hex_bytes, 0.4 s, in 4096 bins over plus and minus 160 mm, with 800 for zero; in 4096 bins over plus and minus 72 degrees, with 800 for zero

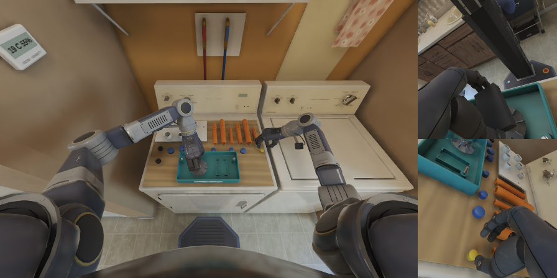R 298 641 398, -1 100 -1, -96 -1 27, 30, tips 15 24 124, 24 70 126, 6 70 125, -10 40 66, -21 39 60. L -77 568 281, -1 100 0, -33 0 94, 74, tips 15 -3 125, 24 -92 126, 6 -92 125, -10 -42 57, -22 -42 51. Base. Head 0 55. Camera 1627, 0 82 57, 100 0 0

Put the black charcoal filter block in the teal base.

7DD7BA83E800800800AF88008008008008008008008008008008008008008008002FD6FAA728037FE9876218008008008008008008008008008047EA7F6800800800800800800800800
